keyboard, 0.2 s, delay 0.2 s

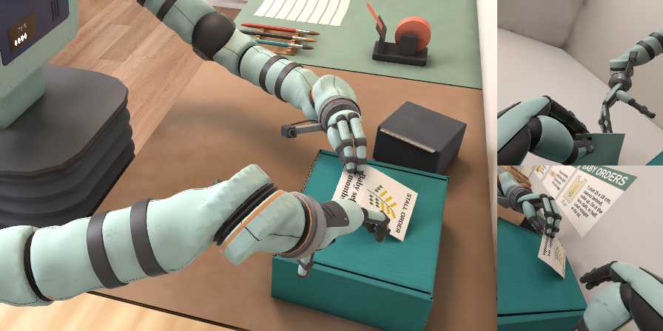R 107 493 446, 18 96 20, 87 -25 42, 81, tips 13 -11 103, 18 89 104, 3 90 105. L 142 485 590, 9 38 -92, -4 92 38, 0, tips 12 -35 104, 17 -45 104, 4 -42 105. Base. Camera 642, 0 63 78, 100 0 0

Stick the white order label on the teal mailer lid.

L> a2 f6 w4 i1
